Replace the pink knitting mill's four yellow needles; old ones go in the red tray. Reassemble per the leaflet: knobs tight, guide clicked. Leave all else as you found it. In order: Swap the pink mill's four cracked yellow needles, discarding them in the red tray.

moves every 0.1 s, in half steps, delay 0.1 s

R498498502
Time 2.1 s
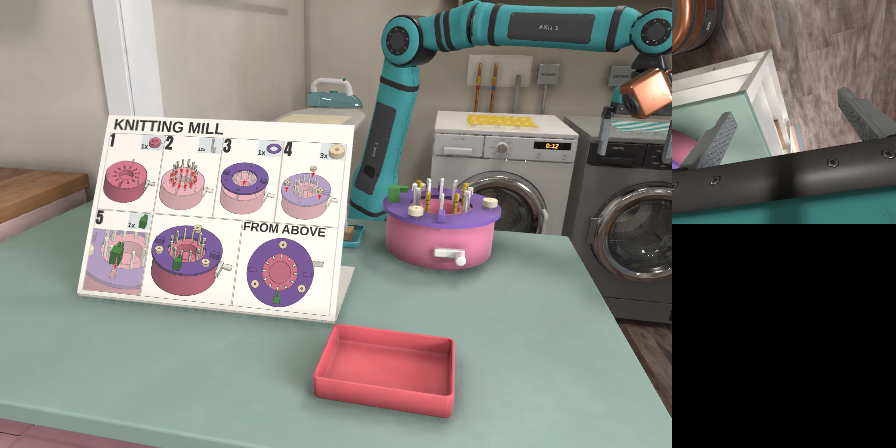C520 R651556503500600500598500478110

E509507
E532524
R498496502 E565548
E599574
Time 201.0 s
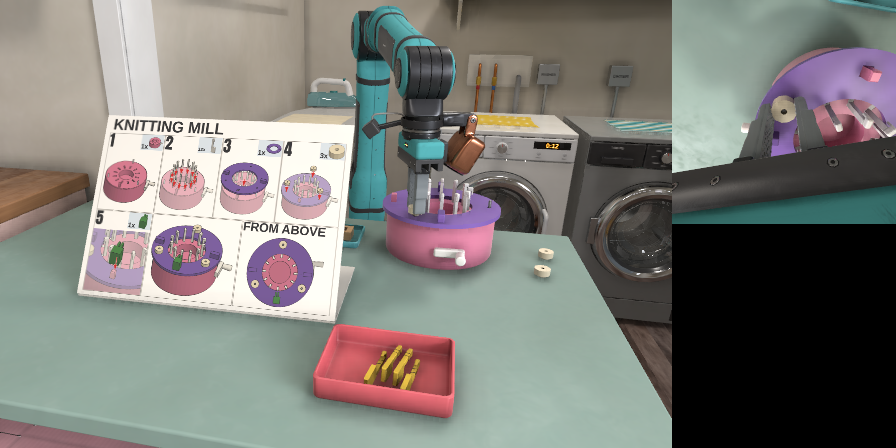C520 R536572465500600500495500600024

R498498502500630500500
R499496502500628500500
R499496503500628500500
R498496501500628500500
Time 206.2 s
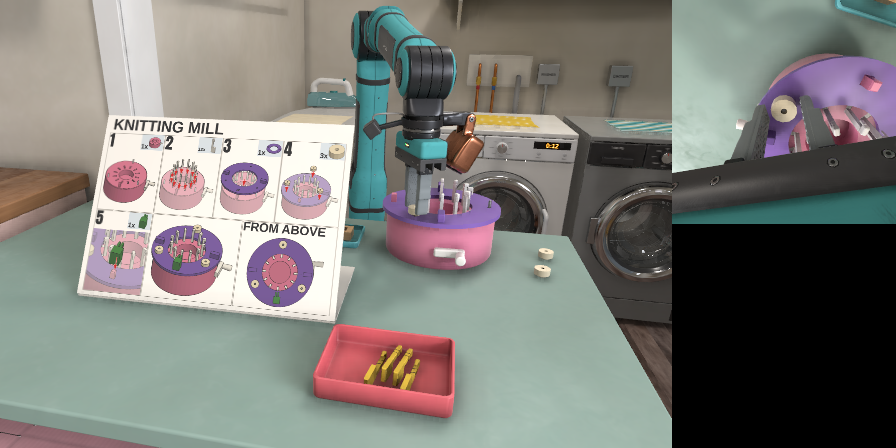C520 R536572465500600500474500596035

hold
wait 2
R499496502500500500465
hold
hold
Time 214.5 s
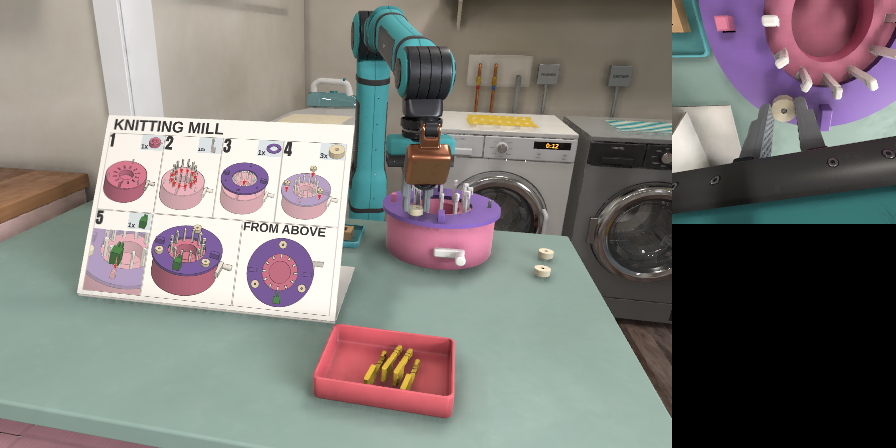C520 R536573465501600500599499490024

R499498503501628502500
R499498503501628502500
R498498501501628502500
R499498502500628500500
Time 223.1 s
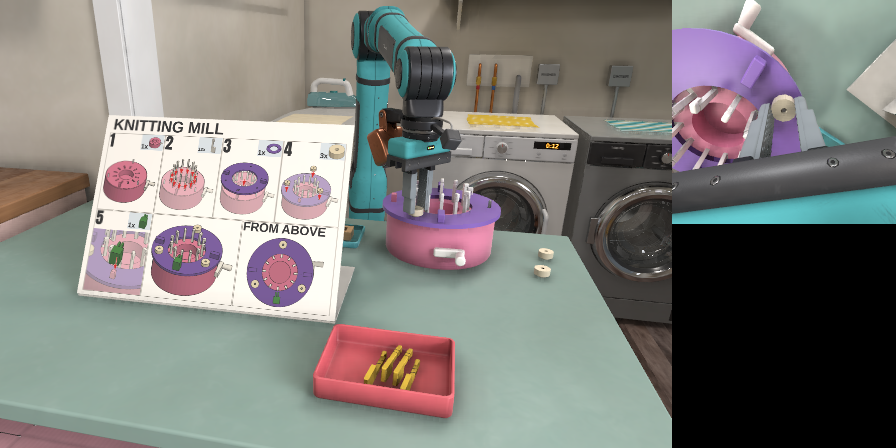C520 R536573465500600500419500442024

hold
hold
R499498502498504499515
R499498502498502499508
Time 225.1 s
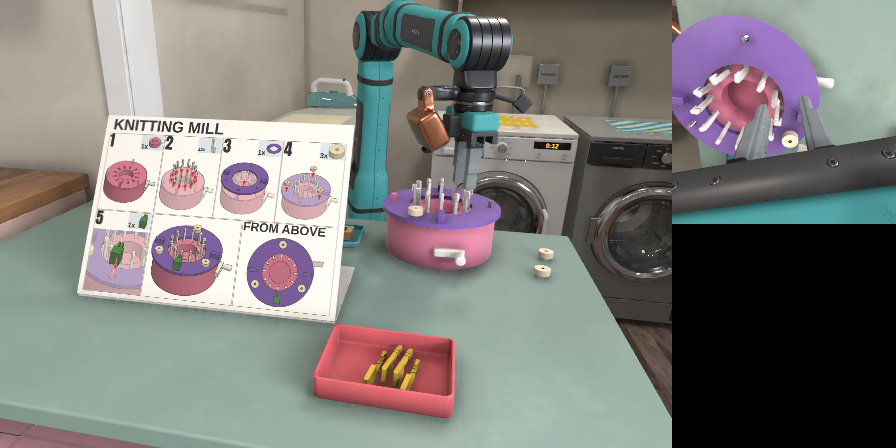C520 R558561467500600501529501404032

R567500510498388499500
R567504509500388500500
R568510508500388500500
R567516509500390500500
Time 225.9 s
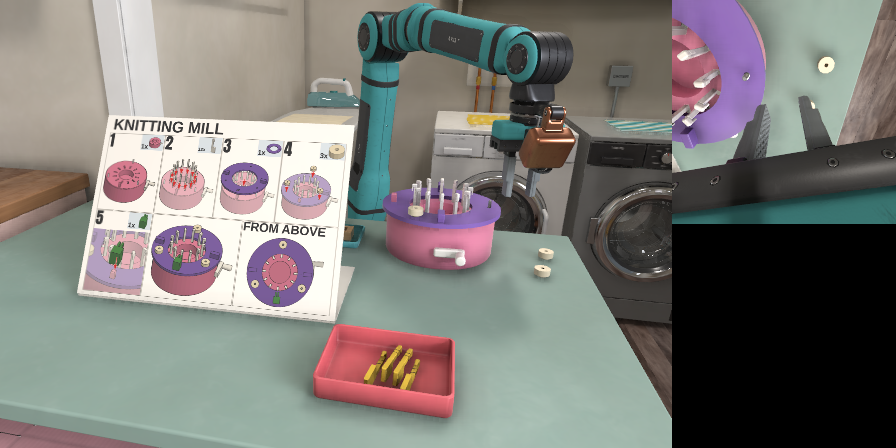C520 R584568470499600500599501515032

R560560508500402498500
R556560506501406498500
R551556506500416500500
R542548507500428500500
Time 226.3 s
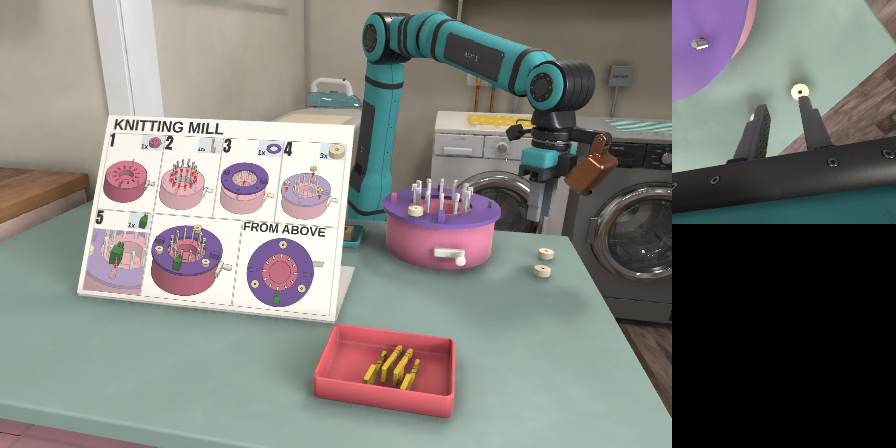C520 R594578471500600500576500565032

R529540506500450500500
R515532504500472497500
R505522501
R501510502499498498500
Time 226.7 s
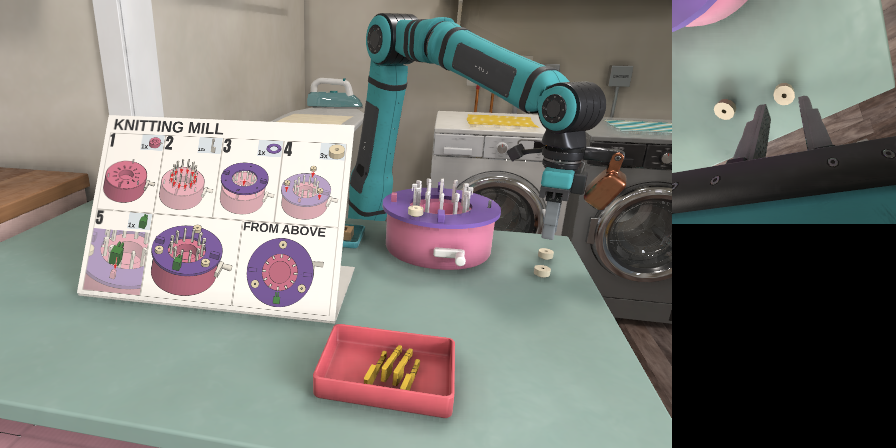C520 R600587471500600500547500588032

hold
hold
hold
R497504504
R497514504500502500500
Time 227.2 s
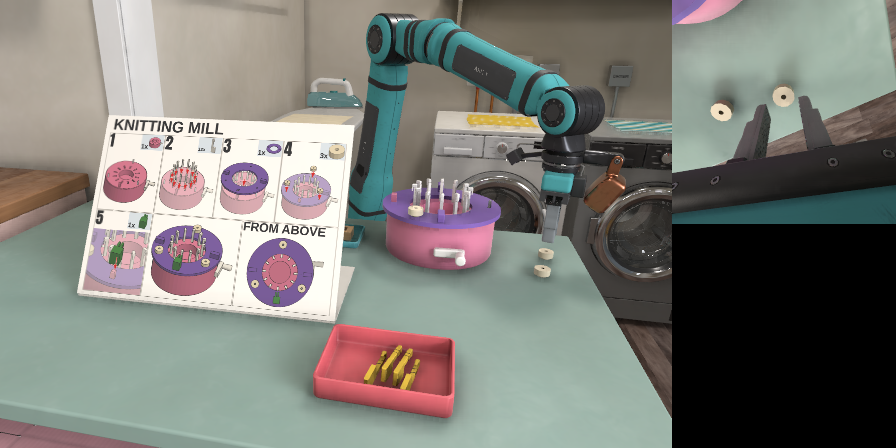C520 R601588471500600500547500588032

R496528502
R496538502
R498534501
R499524503
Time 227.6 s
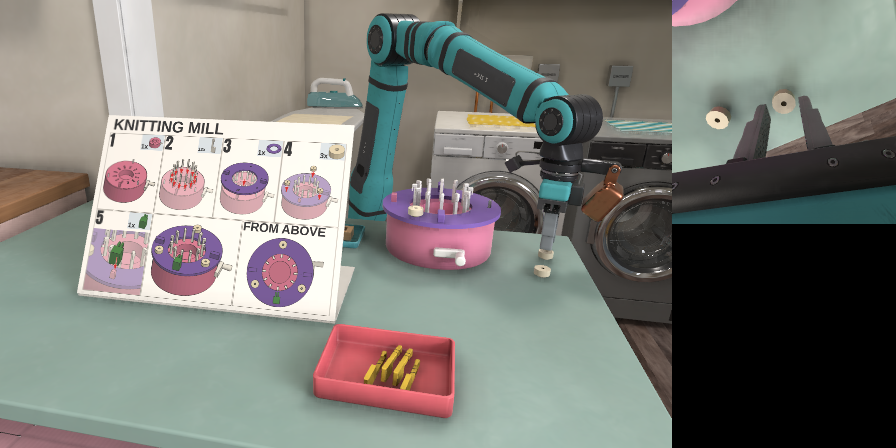C520 R600593471500600500547500588032

hold
hold
hold
R498498501500500500468
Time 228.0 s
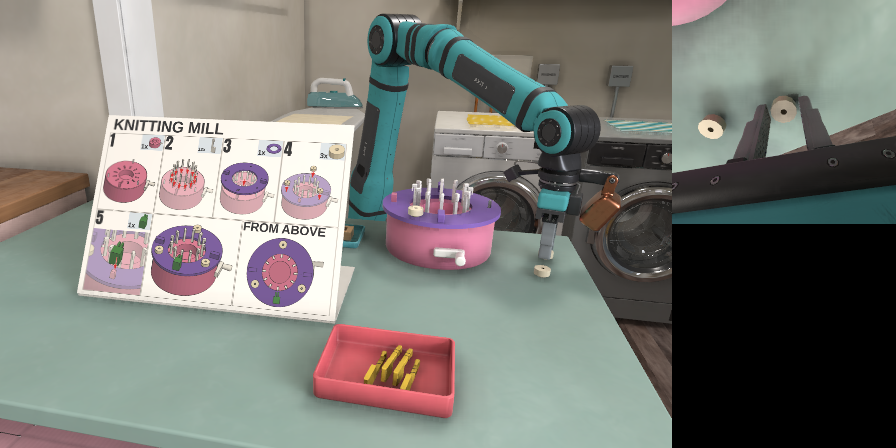C520 R600596471500600500547500588032

hold
hold
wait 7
R499486503
R497470504500494500500
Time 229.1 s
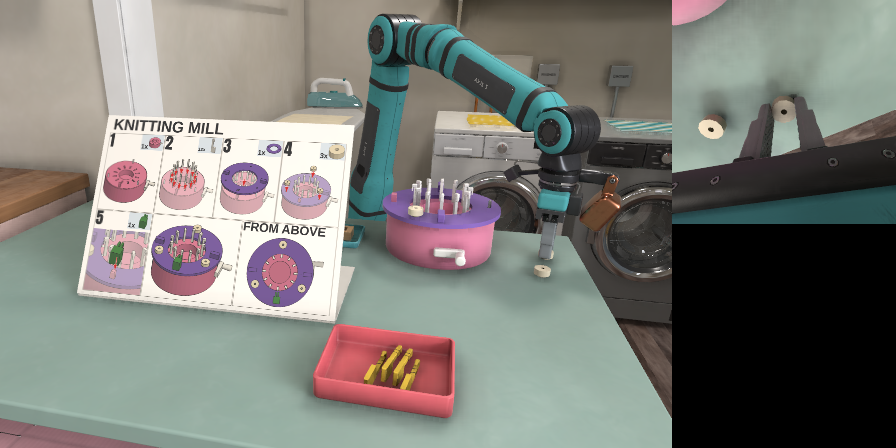C520 R600596471500600500547500588024

R488448504500474500500
R476434506500450500500
R464426508500424500500
R457424511500406500500
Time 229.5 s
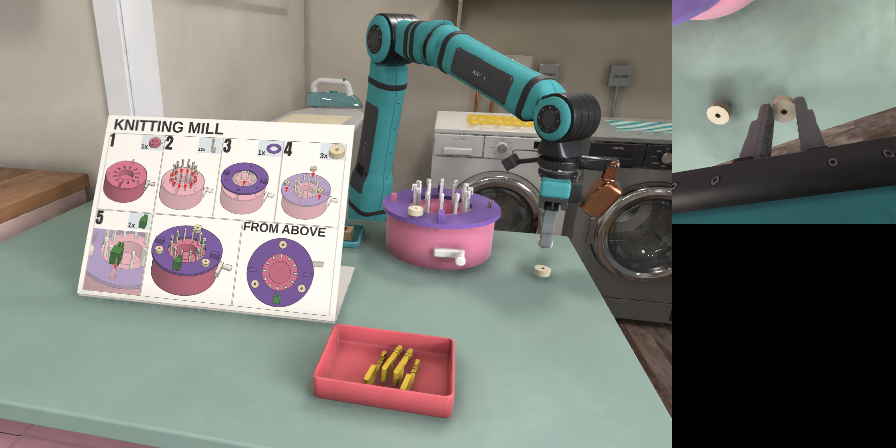C520 R599589472500600500534500594024

R454426514500396500500
R455426514500392500500
R452430514500390500500
R450438512500386500500
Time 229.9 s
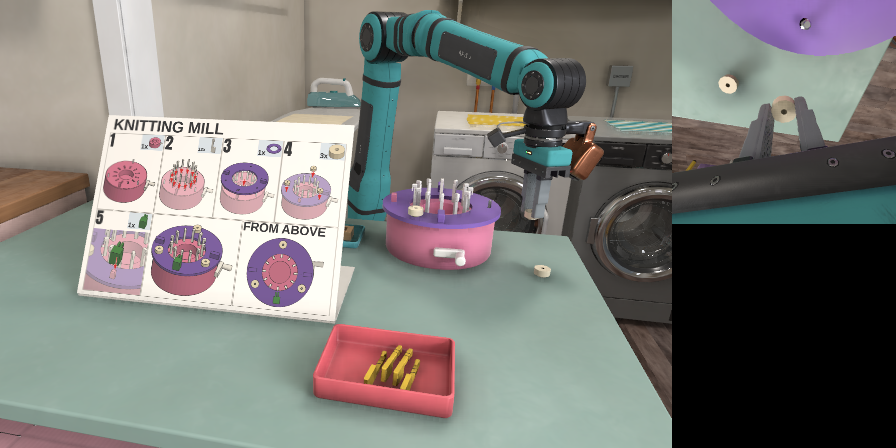C520 R591575474500600500471500596024

R449448512499384502500
R449458514500382503500
R451468514500386503500
R453476514501392502500
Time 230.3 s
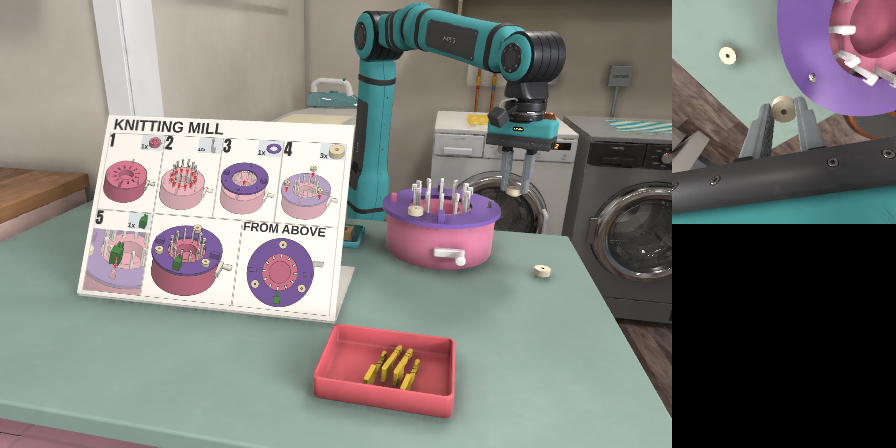C520 R583566475501600500419501559024

R460494512500410500500
R471512507500432500500
R482524505500460500500
R490526503
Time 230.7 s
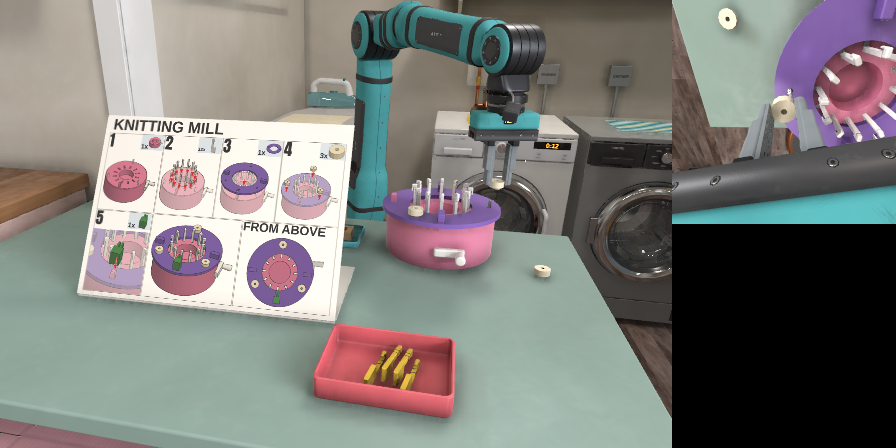C520 R574564478500600500400500493024

R496516503
hold
R500498502
hold
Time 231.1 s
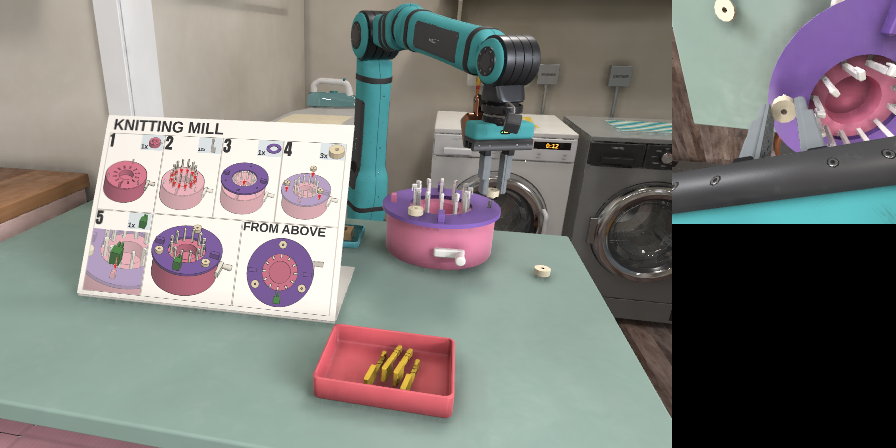C520 R573568478500600500401500486024

hold
R498500502
R497502504
R495506503
R498506502
R498508502
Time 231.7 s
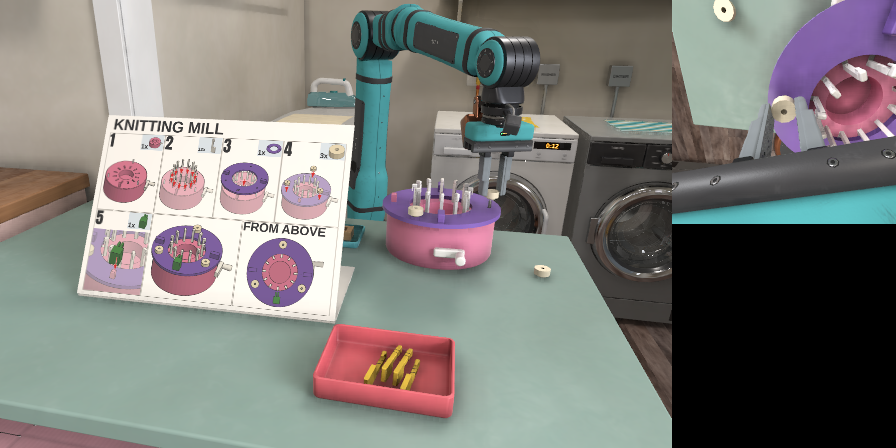C520 R573569478500600500401500486024

R498508502
R497508504
R497506504
R498506502
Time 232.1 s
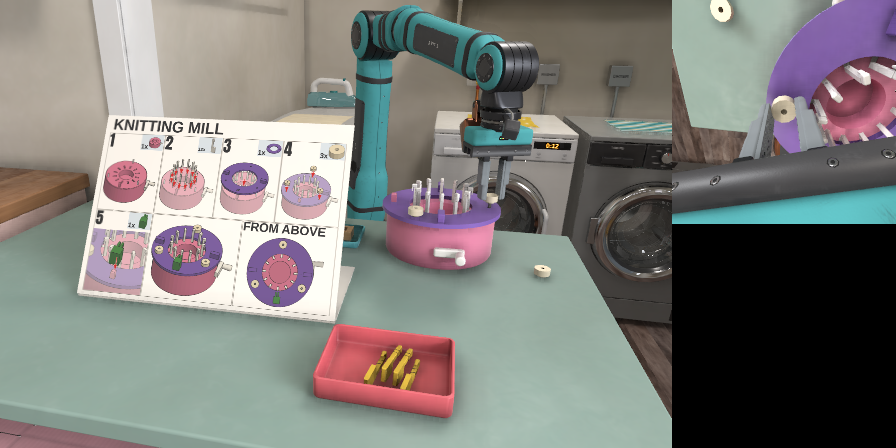C520 R573571478500600500401500486024

R498506502
R498506502
hold
hold
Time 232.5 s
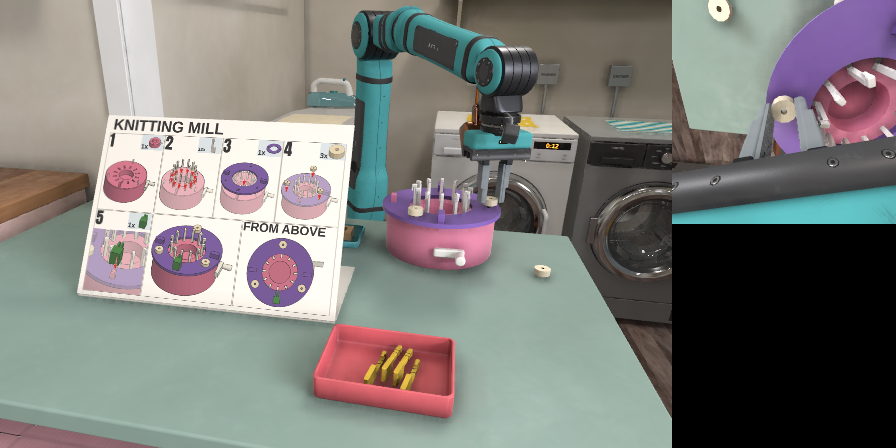C520 R573572478500600500401500486024

R498500502500546500500
R498500502500592500500
R498500502500624500500
R498500502500630500500
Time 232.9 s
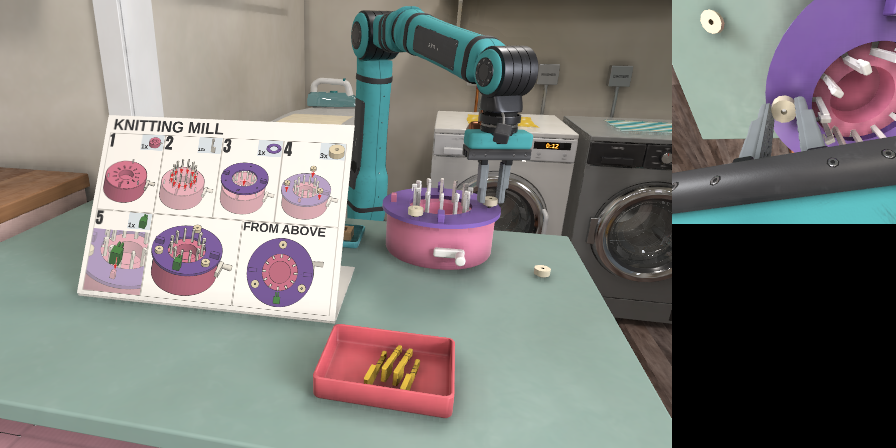C520 R573572478500600500400500501024

R499500503500630500500
R498500504500630500500
R497500503500630500500
R498500503500632500500
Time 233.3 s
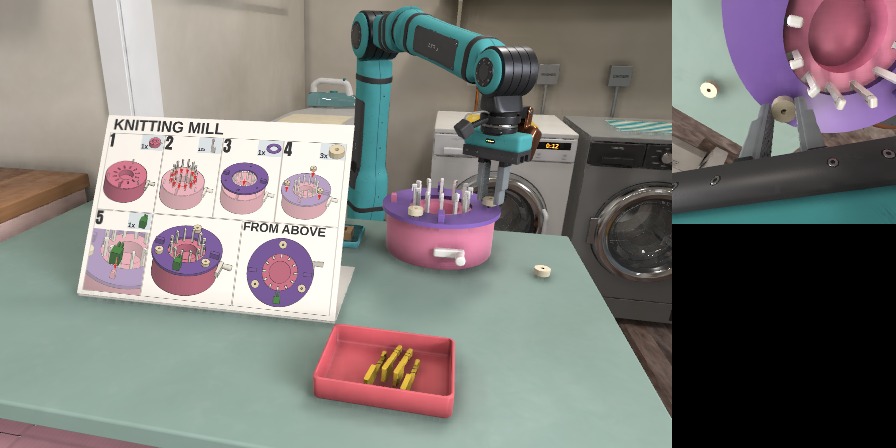C520 R573572478500600500441500581024

R499500502500632500500
R498500502500632500500
R498500502500632500500
R498500502500632500500
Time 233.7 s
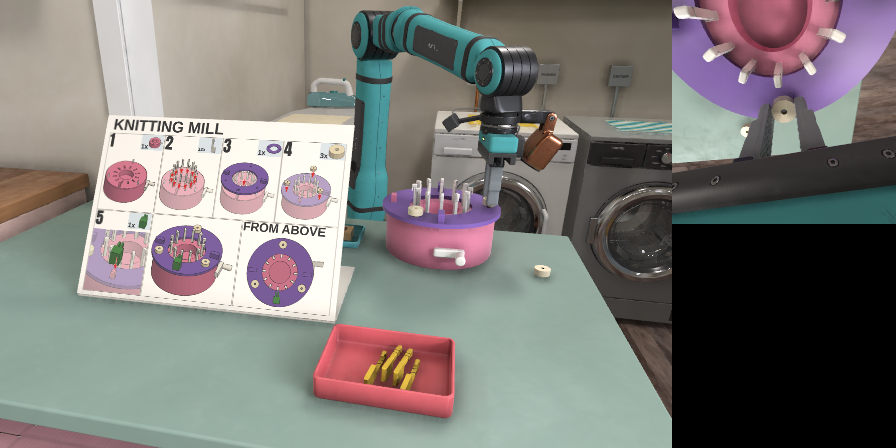C520 R573572478500600500510500599024

R498500501500630500500
R498500501500630500500
R499500501500630500500
R499500502500632500500
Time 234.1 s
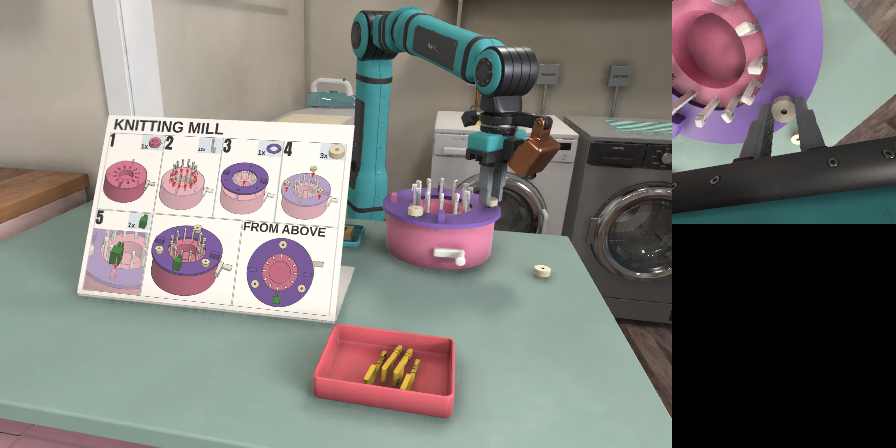C520 R573572478500600500580500559024

R497500501500632500500
R498500502500632500500
R498500502500630502500
R498500501501630502500
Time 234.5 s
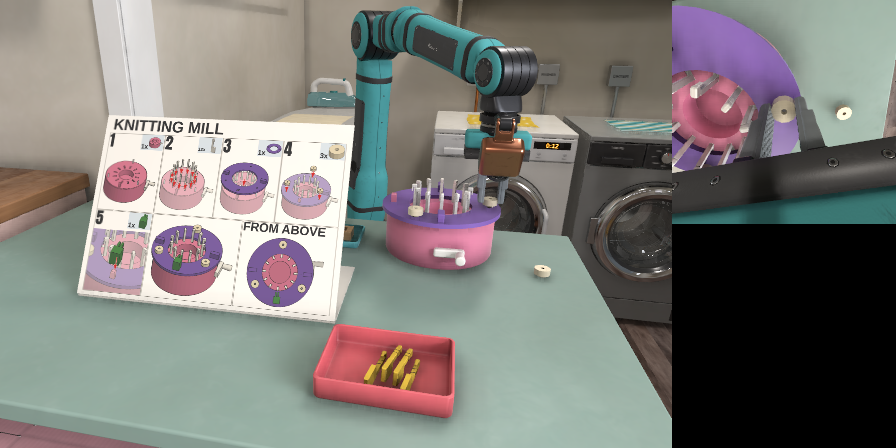C520 R573572478501600500595499470024

R497500502500632500500
R497500503500632500500
R496500502500632500500
R497500501502630501500
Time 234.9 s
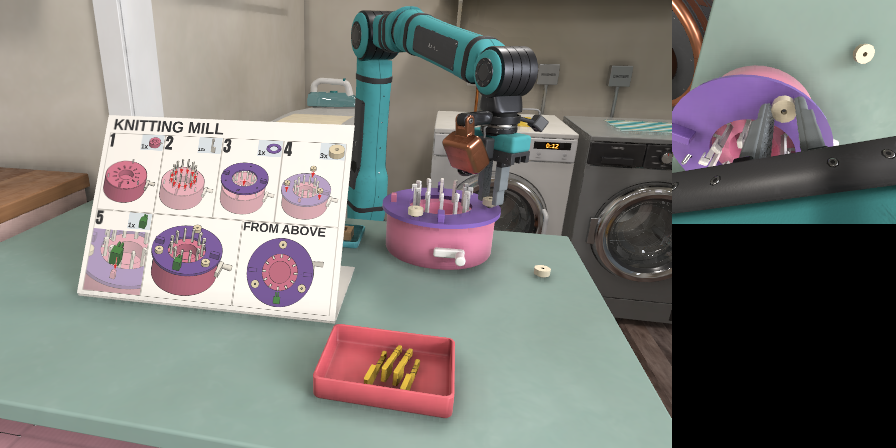C520 R573572478501600500551499414024

R498500502502632500500
R498500502500632500500
R496500503500630500500
R496500502500612500500
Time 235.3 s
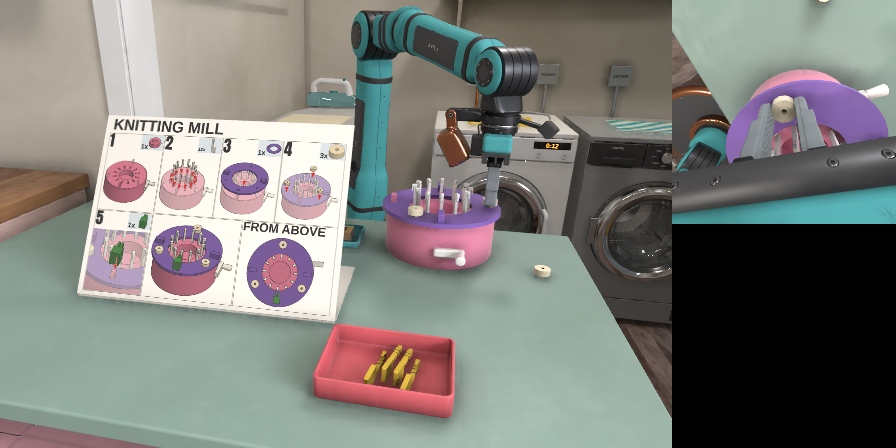C520 R573572478500600500460500408024

R497500502500588500500
R497500503500554500500
R498500503500526500515
R496500502500508500511
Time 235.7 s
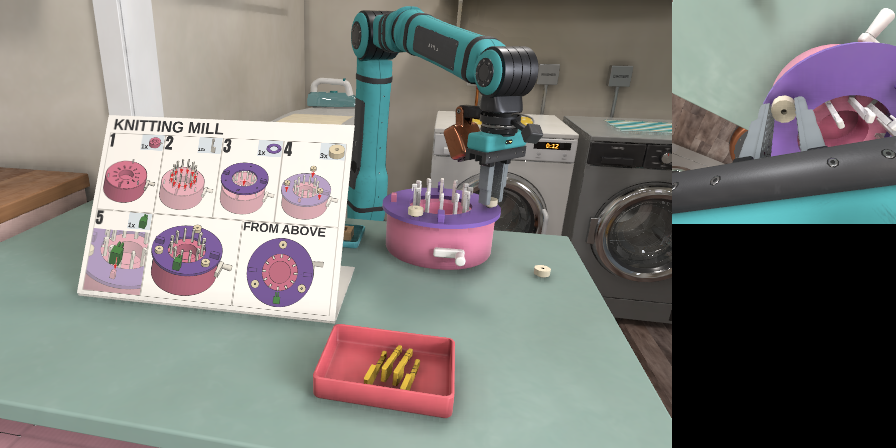C520 R573573478500600500416500446024

hold
R499496502
hold
R501494503500468500500
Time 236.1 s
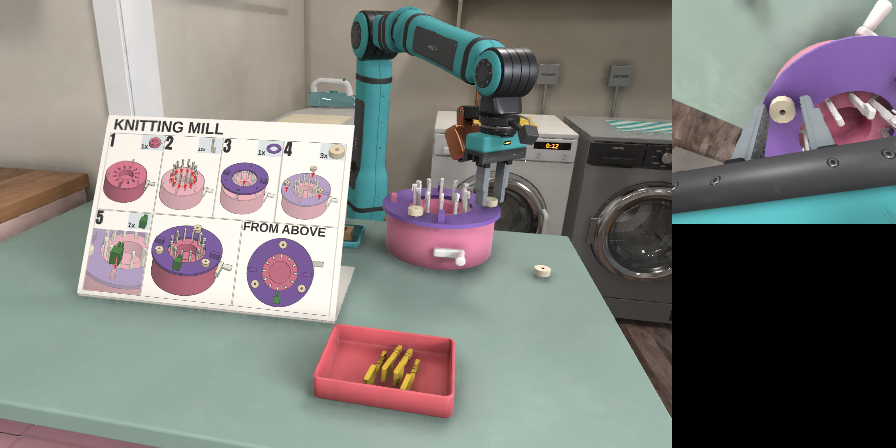C520 R572573478500600500414500449035

R499492502500424500500
R498492503500388500500
R497494503500374500500
R500496503500372500500
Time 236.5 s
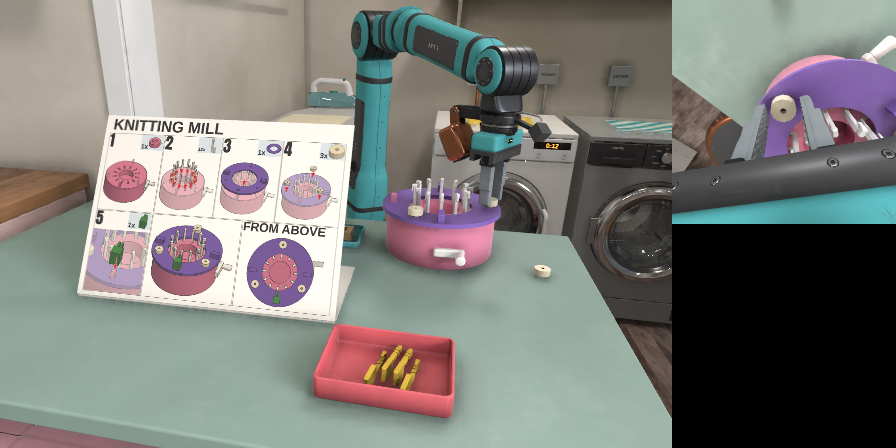C520 R573572478500600500432500427035

R499496503500372500500
R499496502500372500500
R498496502498372500500
R498498502498374500500
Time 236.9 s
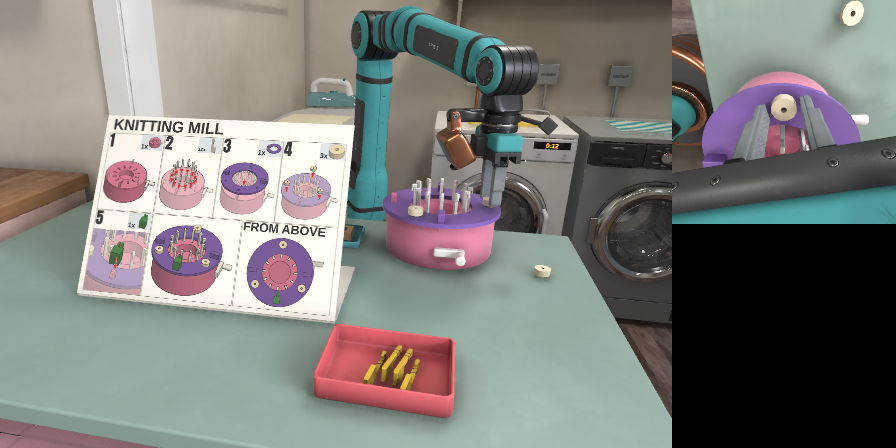C520 R573572478500600501518501402035

R499498502498374499500
R499498502500374500500
R500498503500372500500
R499498503500372500500
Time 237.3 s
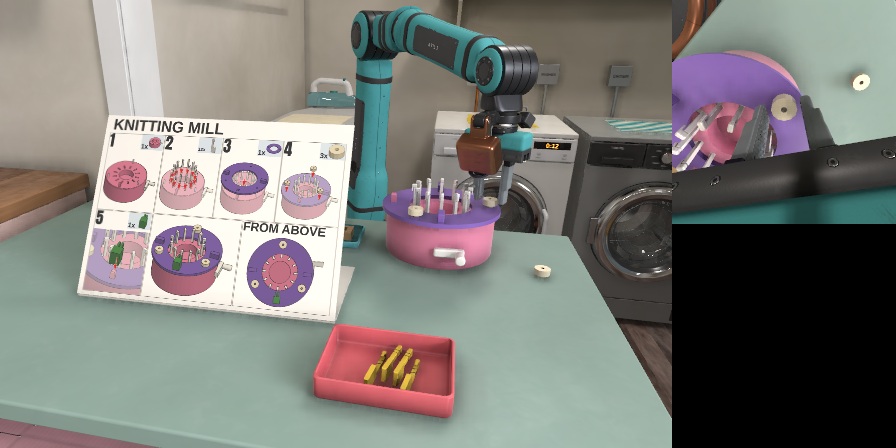C520 R573572477500600500584500446035

R499496503500372500500
R498496502500372500500
R498498502500372498500
R498498501501374498500
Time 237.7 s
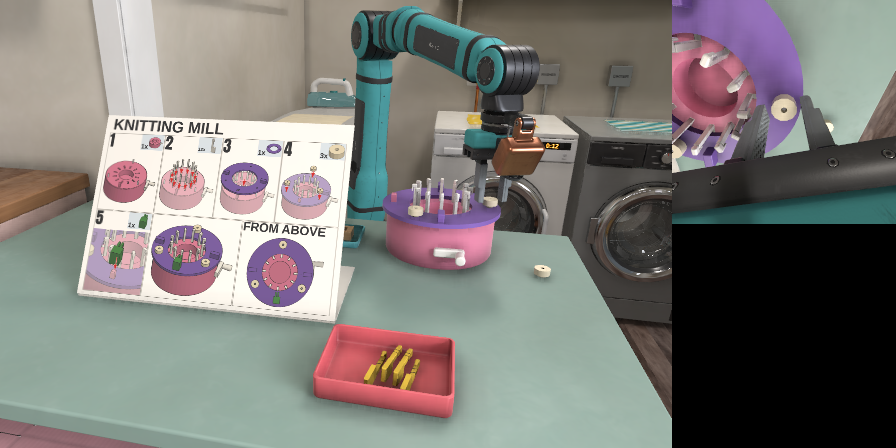C520 R573572477499600500597501525035

R498498504500374500500
R498496503500374500500
R500496503500372500500
R498496501499372498500
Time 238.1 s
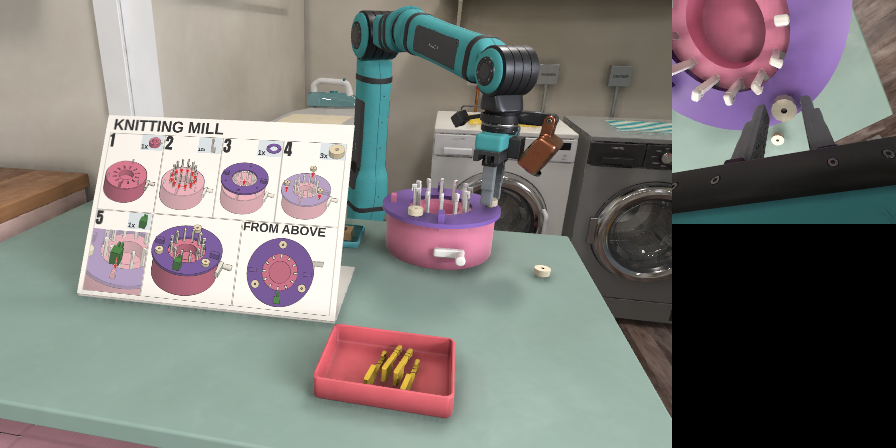C520 R573572478499600500548500588035

R499498502500374500500
R498498502500390500500
R500502502500414500500
R499502502500448500500
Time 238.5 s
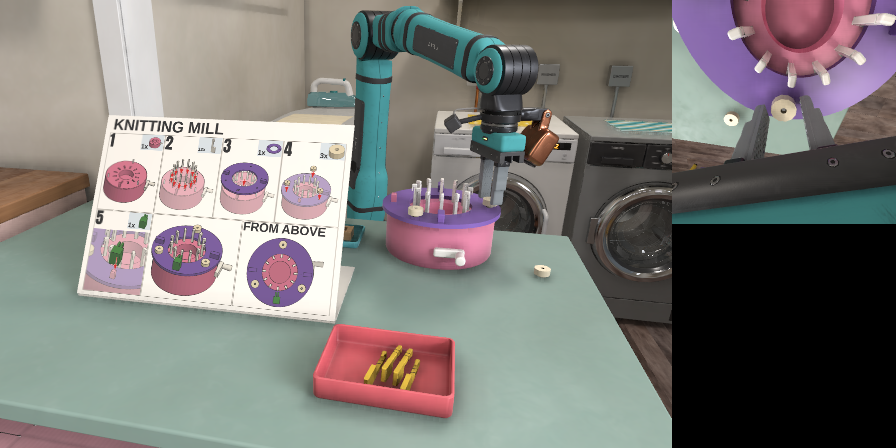C520 R573572478500600500471500596035

R499500502500476500500
hold
hold
R498498503500500500465
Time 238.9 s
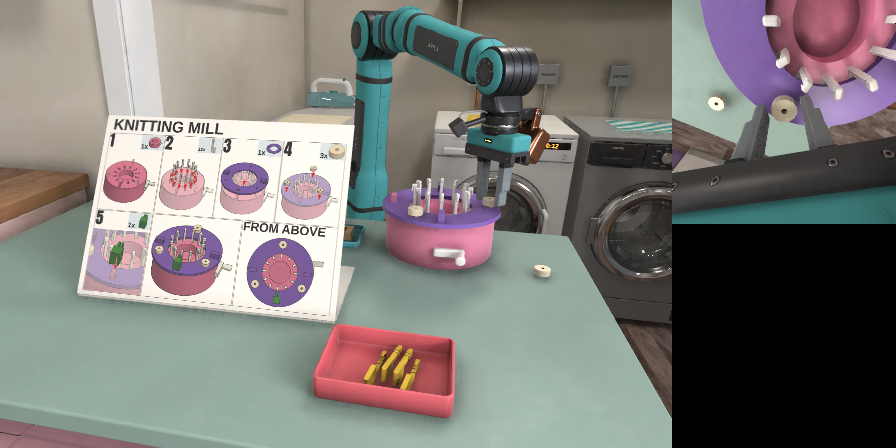C520 R573572478500600500449500586035

hold
hold
hold
R499496502500502500500
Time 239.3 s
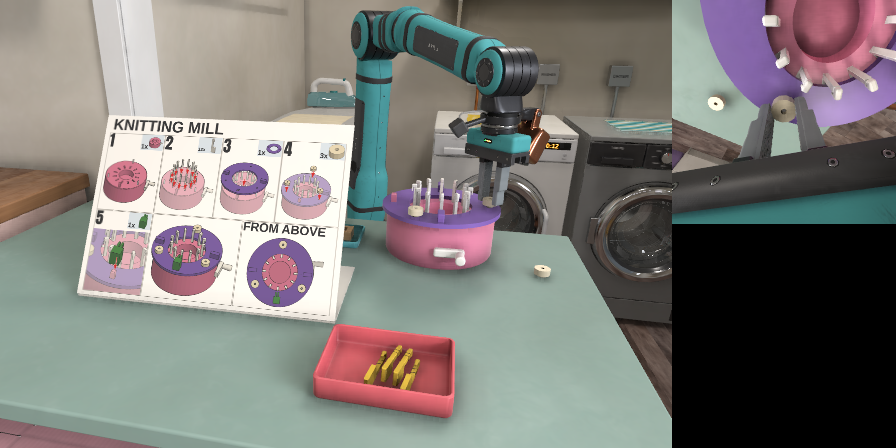C520 R573573478500600500449500586024

R498496503500534500500
R498496503500578500500
R498496504500612500500
R497498503500624500500
